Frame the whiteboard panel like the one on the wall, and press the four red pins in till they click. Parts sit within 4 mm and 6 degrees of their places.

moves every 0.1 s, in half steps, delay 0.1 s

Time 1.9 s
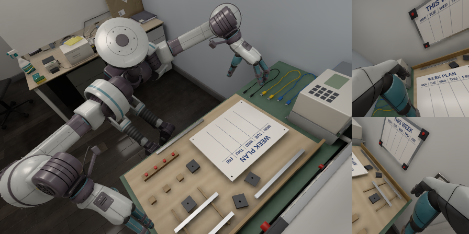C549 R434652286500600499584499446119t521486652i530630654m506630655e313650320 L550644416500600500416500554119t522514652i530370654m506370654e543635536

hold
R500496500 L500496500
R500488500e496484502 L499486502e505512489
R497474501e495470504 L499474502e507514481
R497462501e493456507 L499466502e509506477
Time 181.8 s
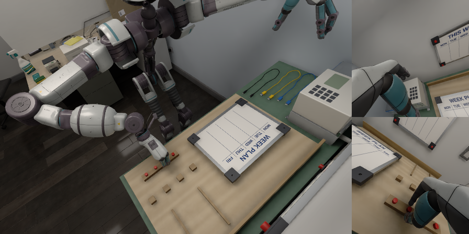C549 R448708360500600497561498421012t522535653i523581655m508554593e319619383 L587593409500600500422500562119t522514652i530370654m506370654e600593522

Rt500505500i501495500
Rt500506500i501494500
Rt500506500i501494500
Rt500505500i500498500
Rt500505500
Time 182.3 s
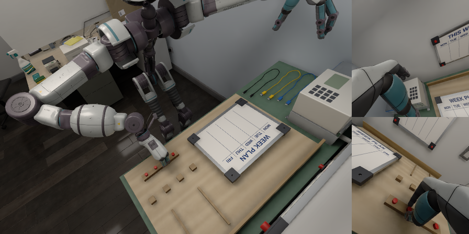C549 R448708360500600497561498421004t522540654i524576655m508554593e319619383 L587593409500600500422500562119t522514652i530370654m506370654e600593522

Rt500504499i501494499
Rt501511496i502486496m500500497
Rt502519493i504479493m500499496
Rt502521493i504478492
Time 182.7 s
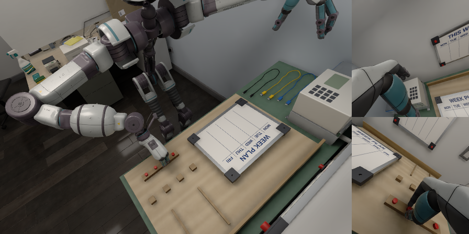C549 R448708360500600497561498421001t522542653i524574655m508554593e319619383 L587593410500600500422500562119t522514652i530370654m506370654e600593522

Rt502521493m500500496
Rm500500496
R500502500i502478492m500500496
Rm500500496
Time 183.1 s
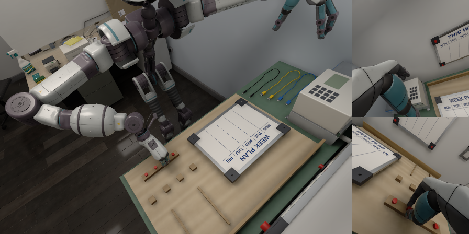C549 R448708360500600497561498421000t521544653i526573655m508554588e319619383 L587593409500600500422500562119t522514652i530370654m506370654e600593522

R500494500
R498478500t504520493i504479492m500500496
R500456498
R500436498t504521493m500500497
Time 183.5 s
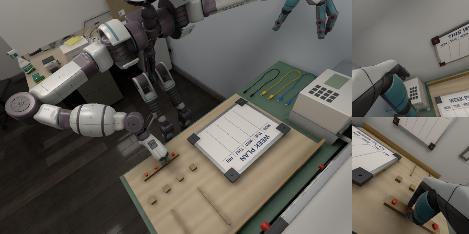C549 R448706360500600497561498421000t521543653i524573655m508554583e319618384 L587593409500600500422500562119t522514652i530370654m506370654e600593522

R517432509m500501498
R547440523t503515495i501485494m500501498
R577460535t503512496i501487495m500501498e572486440
R594482540t503510497i501489496m500501498e600484425
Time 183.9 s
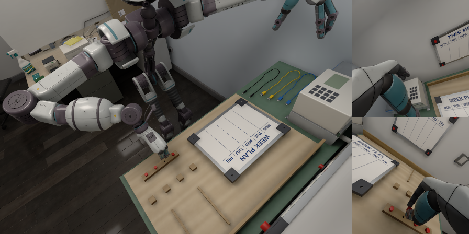C549 R451693362500600497561498421000t521543653i525573655m509555580e319616383 L586593410501600500422500562119t522514652i530370654m506370654e600593522

R600496543t503512497i502488497m500501499
R599502545498500500500t503514496i502486496
R597502549t502516495i502484495e622504438
R596500553t502518494i503481493e627502445
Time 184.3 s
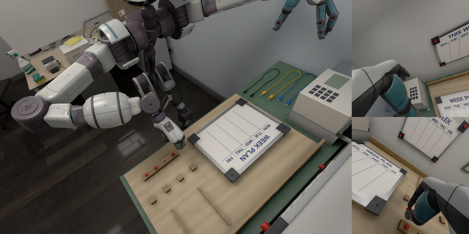C549 R471691371500600497561497421001t522543653i524574655m509556578e342615368 L587593409500600500422500562119t522514652i530370654m506370654e600593522

R595498555t502520493i503479492e629498451
R595500557t502521493i504478492e632502460
R595500557498500498500i504479492e632504468
R593498558e632506478
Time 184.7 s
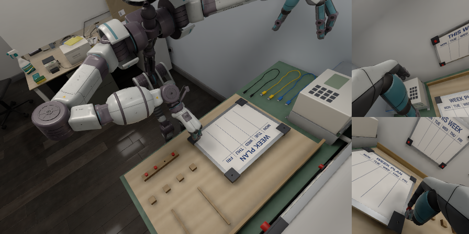C549 R489691381501600497561497421001t522543653i524573655m509556578e369615357 L587593409500600500422500562119t522514652i530370654m506370654e600594522

R588500562e631512486
R588496563e631508494
R587502567e630510500
R585500569498498498500e630510511
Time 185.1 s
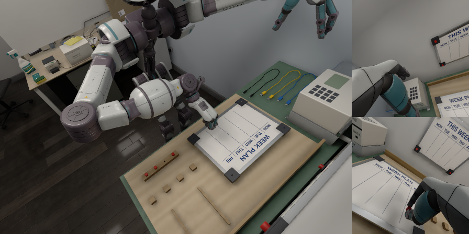C549 R508690394503600496561496421001t522543653i525573655m509556578e396617354 L587593409500600500422500562119t522514652i530370654m506370654e600593522

R584500571e625512516
R582500573e622512521
R580498574e621510529
R577500576498500500500e620512535
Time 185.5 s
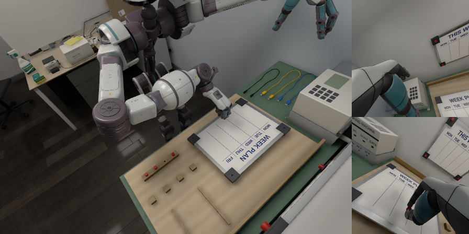C549 R528690411503600496561495421001t522543653i525573655m509556578e423619357 L587593409500600500422500562119t522514652i530370654m506370654e600593522

R577498578e616512540
R576500582e611512546
R574500581500500498500e604512550
R572500581e598514553
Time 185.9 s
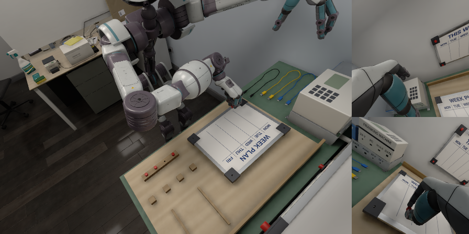C549 R544690428503600496561494421001t522543653i525573655m509556578e447621365 L587593409500600500422500562119t522514652i530370654m506370654e600593522

R562500571498500498500e586510551
R549498554e564506541
R530500534e539504528
R515498517
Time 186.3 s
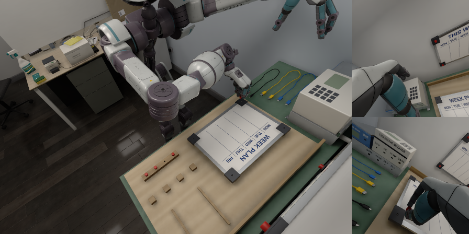C549 R556690443504600495561494421001t522543653i525573655m509556578e465623375 L587593410500600500422500562119t522514652i530370654m506370654e600594522

hold
R500500500
hold
hold
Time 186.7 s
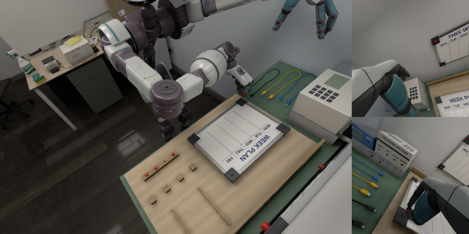C549 R558690445505600495561494421001t522543653i525573655m509556578e468623377 L587593409500600500422500562119t522514652i530370654m506370654e600593522

hold
R500518502
R498534502502500498500
R498542502
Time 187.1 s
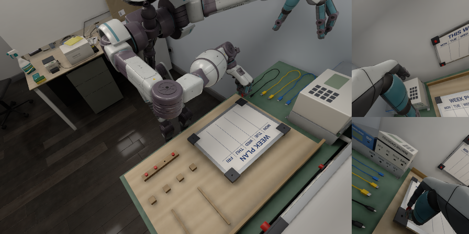C549 R558691445505600495561493421001t522543653i525573655m509556578e468624377 L587593410500600500422500562119t522514652i530370654m506370654e600593522

R498534500t504520493e500516502
R500524502
R500516502
R500510500
